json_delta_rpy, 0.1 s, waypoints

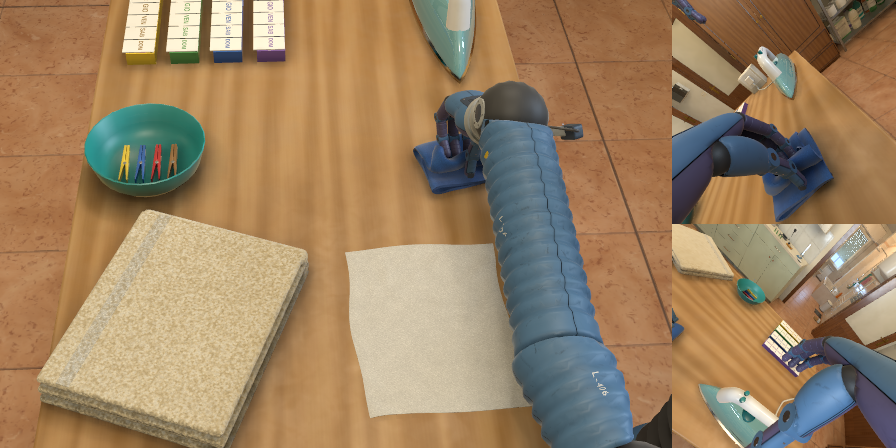R 539 -554 293, 0 0 -100, 100 0 0, 116, tips 15 -27 139, 23 111 142, 6 111 142, -11 112 137. L 592 -258 31, 3 -15 -99, -20 97 -15, 20, tips 15 -25 144, 23 -60 142, 6 -60 142, -11 -59 137. Camera 850 731 992, -5 -67 -74, -100 6 2

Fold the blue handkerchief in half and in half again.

{"right": {"position": {"x": 0.0, "y": -0.3, "z": -0.4}, "rotation": {"roll": 0.0, "pitch": -0.1, "yaw": 0.0}}, "left": {"position": {"x": 0.0, "y": 2.5, "z": 1.2}, "rotation": {"roll": 4.9, "pitch": 0.7, "yaw": 0.0}, "grip": 0.25, "thumb": {"thumb_x": 0.0, "thumb_y": 4.5, "thumb_z": 0.0}, "index": {"index_x": -0.5, "index_y": -5.3, "index_z": 0.5}, "middle": {"middle_x": -0.5, "middle_y": -4.3, "middle_z": 0.0}, "ring": {"ring_x": 0.0, "ring_y": -3.3, "ring_z": 0.0}}}
